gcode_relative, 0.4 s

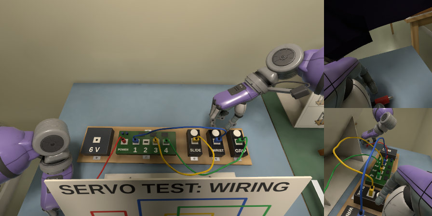R 323 -182 925, -41 4 -91, 3 100 3, 14, tips 16 27 124, 15 68 125, 6 44 74, -10 40 66. L 140 301 829, -6 27 -96, 98 21 0, 10, tips 18 -29 107, 18 -65 108, 6 -44 74, -10 -40 66. Base. Head 0 59. Camera 137 0 1340, 52 0 -86, 0 -100 0

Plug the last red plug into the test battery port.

T1 G91 G1 X0.0 Y0.0 Z0.0 A0.0 B0.0 C0.0 S13.6
T2 G91 G1 X-0.5 Y0.1 Z-9.3 A0.0 B0.0 C0.0 S10.4
